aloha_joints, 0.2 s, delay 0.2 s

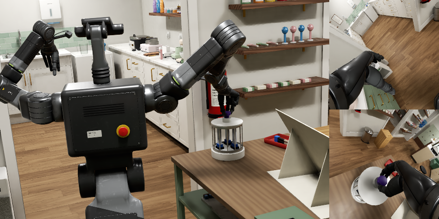R joints 26 137 -50 133 68 -38 85, 257 -525 1094, 1 0 -100, 69 -72 1, 26, tips 15 26 124, 25 67 125, 7 68 126, -10 42 56, -22 41 51. L joints 95 39 -45 100 68 -115 46, 467 218 1311, 0 0 -100, -100 0 0, 96, tips 15 12 123, 21 -106 124, 4 -106 125, -13 -107 122, -28 -104 102. Torso joints 365. Base. Camera -1632 -52 1625, 96 -10 -25, -12 -99 -7
[1.665, 0.683, -0.785, 1.742, 1.181, -2.013, 0.799, 1.00, 0.015, 0.012, 0.123, 0.021, -0.106, 0.124, 0.004, -0.106, 0.125, -0.013, -0.107, 0.122, -0.028, -0.104, 0.102, 0.450, 2.399, -0.872, 2.317, 1.189, -0.658, 1.478, 0.27, 0.015, 0.026, 0.124, 0.025, 0.067, 0.125, 0.007, 0.068, 0.126, -0.010, 0.042, 0.056, -0.022, 0.041, 0.051, 0.365, 0.000, 0.000, 0.000]

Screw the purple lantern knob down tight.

[1.665, 0.683, -0.785, 1.743, 1.180, -2.013, 0.800, 1.00, 0.015, 0.012, 0.123, 0.021, -0.106, 0.124, 0.004, -0.106, 0.125, -0.013, -0.107, 0.122, -0.028, -0.104, 0.102, 0.108, 2.283, -0.441, 2.221, 1.442, -1.310, 2.255, 0.12, 0.018, 0.056, 0.113, 0.022, 0.051, 0.120, 0.006, 0.051, 0.119, -0.010, 0.043, 0.056, -0.021, 0.040, 0.052, 0.364, 0.000, 0.000, 0.000]
